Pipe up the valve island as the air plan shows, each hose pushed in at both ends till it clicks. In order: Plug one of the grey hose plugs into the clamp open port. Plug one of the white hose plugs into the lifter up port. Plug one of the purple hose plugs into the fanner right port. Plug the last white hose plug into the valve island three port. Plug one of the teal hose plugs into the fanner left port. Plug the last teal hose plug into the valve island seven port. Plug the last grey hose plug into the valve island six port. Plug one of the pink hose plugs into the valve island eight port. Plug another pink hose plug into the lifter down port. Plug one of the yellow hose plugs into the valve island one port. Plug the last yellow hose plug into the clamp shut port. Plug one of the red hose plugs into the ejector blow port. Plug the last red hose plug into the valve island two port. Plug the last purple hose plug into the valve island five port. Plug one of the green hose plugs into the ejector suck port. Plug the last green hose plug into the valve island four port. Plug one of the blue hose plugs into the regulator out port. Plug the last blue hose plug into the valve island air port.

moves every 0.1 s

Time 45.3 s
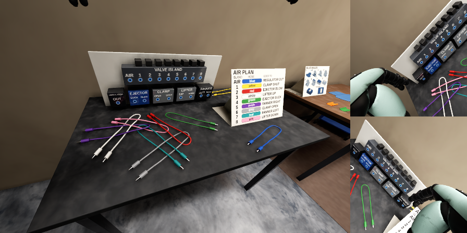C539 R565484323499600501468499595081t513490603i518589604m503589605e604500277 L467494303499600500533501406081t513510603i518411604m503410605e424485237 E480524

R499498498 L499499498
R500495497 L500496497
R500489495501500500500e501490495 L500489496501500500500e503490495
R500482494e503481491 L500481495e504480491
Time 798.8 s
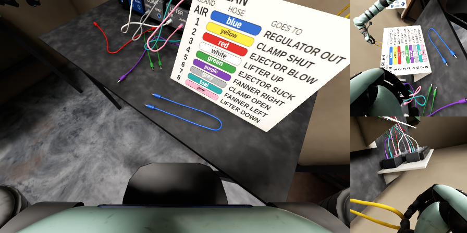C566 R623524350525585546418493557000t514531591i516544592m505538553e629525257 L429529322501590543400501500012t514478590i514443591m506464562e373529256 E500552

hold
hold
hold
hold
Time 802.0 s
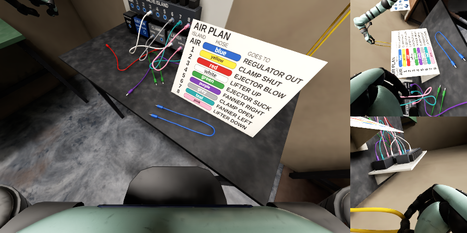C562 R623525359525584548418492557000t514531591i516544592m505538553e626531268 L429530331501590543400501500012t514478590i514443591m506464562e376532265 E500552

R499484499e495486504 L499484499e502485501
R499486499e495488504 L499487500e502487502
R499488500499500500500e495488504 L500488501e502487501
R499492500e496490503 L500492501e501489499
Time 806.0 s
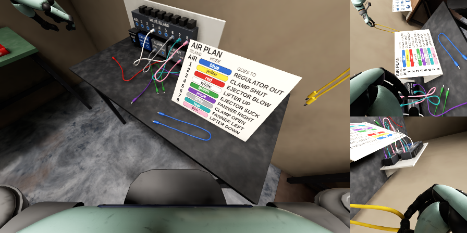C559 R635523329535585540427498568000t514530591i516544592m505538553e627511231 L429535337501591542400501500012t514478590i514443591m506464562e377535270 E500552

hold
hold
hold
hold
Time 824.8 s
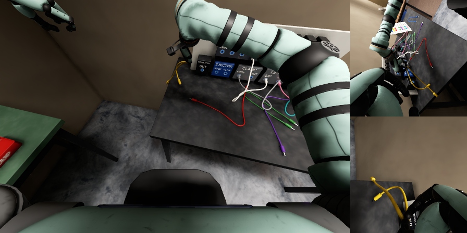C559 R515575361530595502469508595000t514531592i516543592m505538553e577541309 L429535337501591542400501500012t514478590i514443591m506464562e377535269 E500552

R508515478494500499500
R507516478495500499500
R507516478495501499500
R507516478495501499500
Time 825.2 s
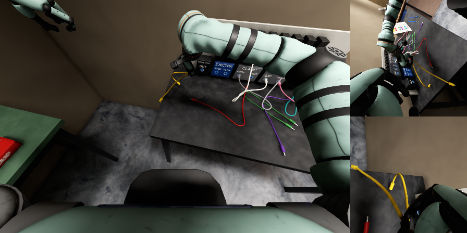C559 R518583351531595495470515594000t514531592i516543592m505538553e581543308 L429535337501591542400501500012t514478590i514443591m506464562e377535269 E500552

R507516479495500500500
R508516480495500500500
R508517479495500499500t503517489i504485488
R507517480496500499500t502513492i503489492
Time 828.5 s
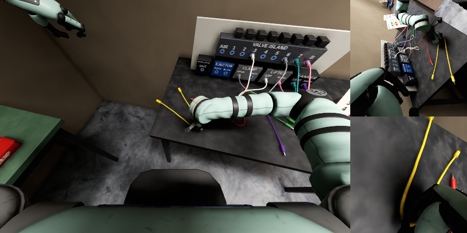C559 R531628311535589473472538588000t514530592i516543592m505538553e595566299 L433541338498591542400501491013t514478590i514442591m506464562e377537269 E500552

L525534504501484499500
L527537505501483499500
L528537505501483499500
L529537504501483499500
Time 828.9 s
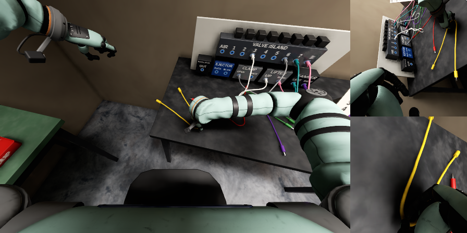C559 R531628311535589473472538588000t514530592i516543592m505538553e595566299 L444558341487590541406503466013t514479590i514442591m506464562e377543271 E500552

L529537504501484499500
L528537504501484499500
L527536505501485499500
L527536505501487499500
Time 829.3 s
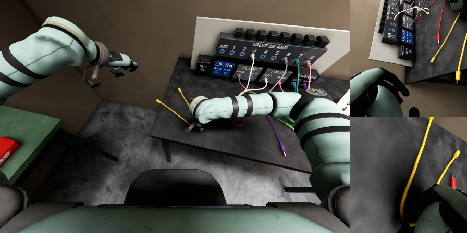C559 R531628311535589473472538588000t514530592i516543592m505538553e595566299 L456575344479590538417504445013t514479590i514442591m506464562e382550279 E500552

L528537506501489500500e523531522
L528537506501491500500e526533521
L527537505501491500500
L527538505501490500500
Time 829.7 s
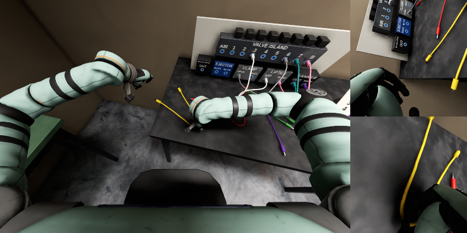C559 R531628311535589473472538588000t514530592i516543592m505538553e595566299 L468593346474590535426505433013t514479590i514442591m506464562e393563288 E500552

L527537506501490499500
L525534505501492499500
L521529504501493500500
L516522503501494500500
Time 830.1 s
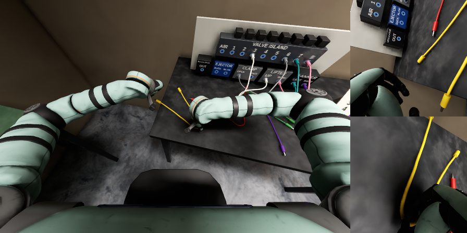C559 R531628311535589473472538588000t514530592i516543592m505538553e595566299 L478607349471590532435506424013t514479590i514442592m506464562e405575293 E500552

L512515502501496500500
L507508500
hold
hold
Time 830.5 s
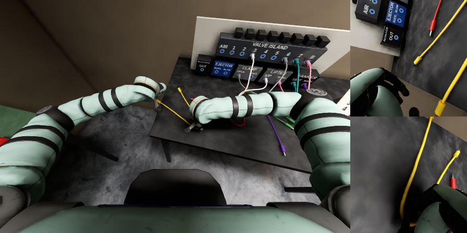C559 R531628311535589473472538588000t514530592i516543592m505538553e595566299 L480611350470590532437506423013t514479590i514442592m506464562e409579293 E500552

L499498499
hold
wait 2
L500498500
hold
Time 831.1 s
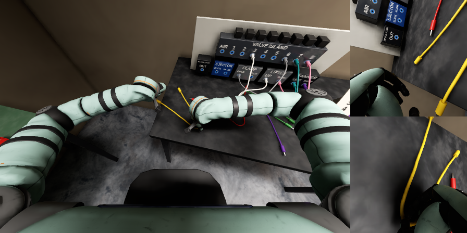C559 R531628311535589473472538588000t514530592i516543592m505538553e595566299 L480611350470590532437506423013t514479590i514442591m506464562e409579293 E500552

L500498499
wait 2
L499502500499500499500t500499500i500501500
L498507502498500498500t500496499i500504499m500500499
L497511505497500497500t500499500i500501500m499500500
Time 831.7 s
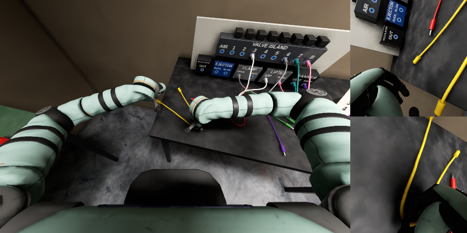C559 R531628311535589473472538588000t514530592i516543592m505538553e595566299 L480612350471591530437506423011t514478590i514443591m506464562e408579293 E500552

L496514506497501496500t500497499i500503499m500500499
L496516505497501496500t500501501i500499501m500500501
L496517503497501496500
L498517502497501496500
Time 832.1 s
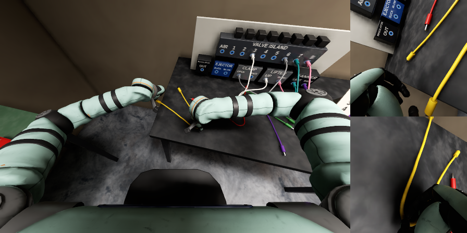C559 R531628311535589473472538588000t514530592i516543592m505538553e595566299 L478620353477594526436506423010t514477591i514444592m505464562e407581291 E500552

L499517501497501496500t500501500
L500515500
L500513499
L500510499
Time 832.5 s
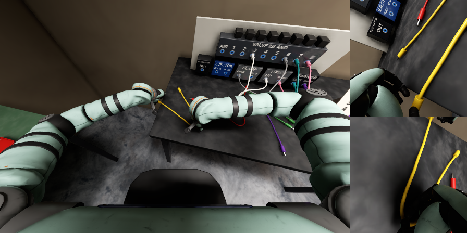C559 R531628311535589473472538588000t514530592i516543592m505538553e595566299 L478627353481595523436506424011t514477591i514444592m505464562e407584289 E500552

L500506498
L500502498
L500500499
hold
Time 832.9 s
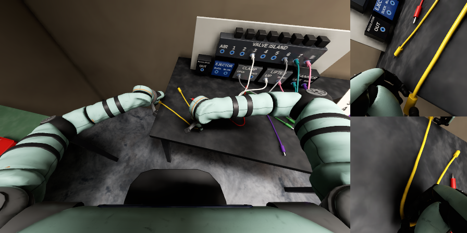C559 R531628311535589473472538588000t514530592i516543592m505538553e595566299 L478630353481595523436506424011t514477591i514444592m505464562e407585288 E500552

hold
hold
L501499499
L501500499
L501500498
L501501498
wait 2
Lt500497500i500503500
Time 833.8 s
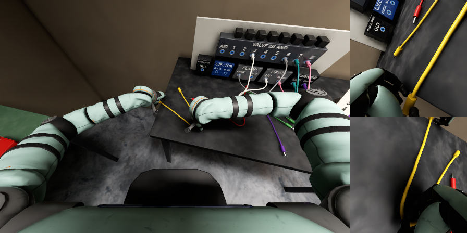C559 R531628311535589473472538588000t514530592i516543592m505538553e595566299 L478630354481595524436506424011t514477591i514444591m505464562e408586288 E500552

Lt500495500i500505500
hold
Li500505500
Li500505500
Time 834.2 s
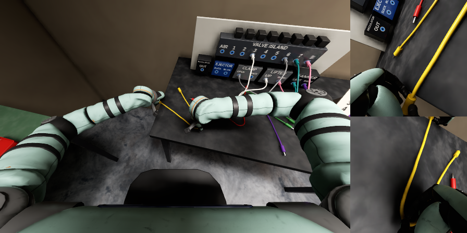C559 R531628311535589473472538588000t514530592i516543592m505538553e595566299 L478630353481595524436506424004t514473591i515449592m505464562e408586288 E500552

Lt500503500
Lt501497498i501505498m500500499
Lt502490494i502509494m500500497
Lt502484491i503513491
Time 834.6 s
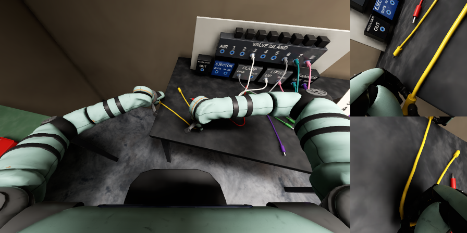C559 R531628311535589473472538588000t514530592i516543592m505538553e595566299 L478630353481595524436506424003t515473590i515451591m505464561e408586288 E500552

Lm500500497
Lt502484492i503514492m500500497
hold
Lm500500497
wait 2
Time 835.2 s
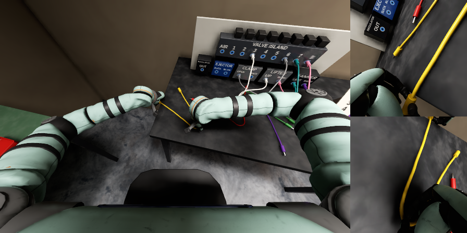C559 R531628311535589473472538588000t514530592i516543592m505538553e595566299 L478630353481595524436506424003t515472590i515451591m505463556e408586288 E500552

Lm500500498
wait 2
Rt501508495i501493495m500500501 L500498499m500499499
Rt500501498i500501498m500500502 L500496499
Rt499494499i497511499m500499507 L500493499502500502500t502486493i503513492m500499499
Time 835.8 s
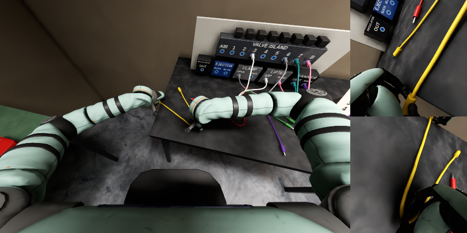C559 R531628311535589473472538588000t516530591i520544592m505538554e595566299 L478630353481595523436506424003t515472590i515451591m505463553e408586288 E500552

R500497499t498491499i495514499m500500507 L500490498504500504500t501491496i502509495m500499499
R500489500502498500500t499491500i497512500m500500505 L501490498505501506500t500494497i501507496
R500480501503495500500m500500504 L501491498506501507500
R500473506504490501500t500498500i499502500 L501493499505500506500
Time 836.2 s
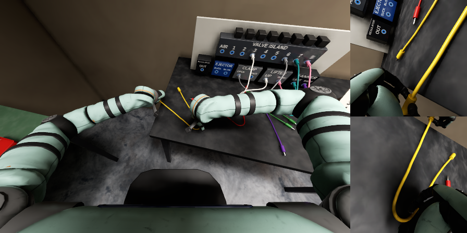C559 R531624312536590476468536588013t514521591i514558591m505537561e596563299 L478626353473591531435506425003t515472590i515451591m505462553e408585289 E500552

R500470512506486501500 L501495499503500504500
R500475516507484501500
R499483518507484502500
R498490518505484503500
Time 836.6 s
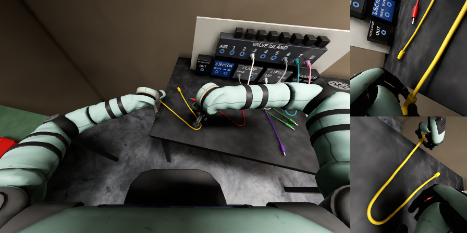C559 R531613320537593494448527581014t514521591i514558591m505537562e600559298 L478626353470590533434506425003t515472590i515451591m505462553e409585289 E500552

R498495516504483504500
R498497516504483504500
R497497517504483504500
R496497518503483504500
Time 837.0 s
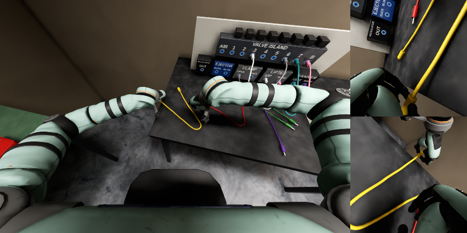C559 R529612327533594506429520568014t514521591i514558591m505537562e603562295 L478626353470590533434506425003t515472590i515451591m505462553e409585289 E500552

R496498518503483504500
R495498519504483504500
R495498519504483504500
R495498520504483504500
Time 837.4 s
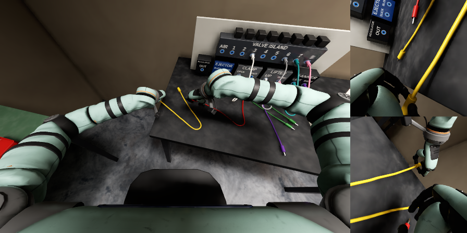C559 R526612338522595520411512545014t514521591i514558591m505537562e605564293 L478626353470590533434506425003t515472590i515451591m505462553e409585289 E500552

R494498520504483504500
R492498520504483504500
R491498520504483503500
R491498521504483503500
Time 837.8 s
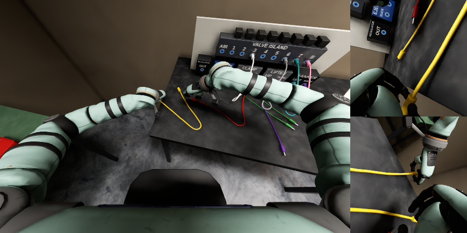C559 R522612348511595529402505520014t514521591i514558591m505537562e602565294 L478626353470590533434506425003t515472590i515451591m505462553e409585289 E500552

R491498522504483504500
R490498523504483504500
R489498523504483504500
R489498523504483504500
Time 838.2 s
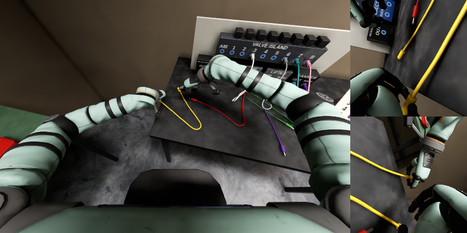C559 R517611359496594534400498494014t514521591i514558591m505537562e595568298 L478626353470590533434506425003t515472590i515451591m505462553e409585289 E500552

R489498523504484504500
R489498521503485503500
R490498518503487502500
R491498515503490502500
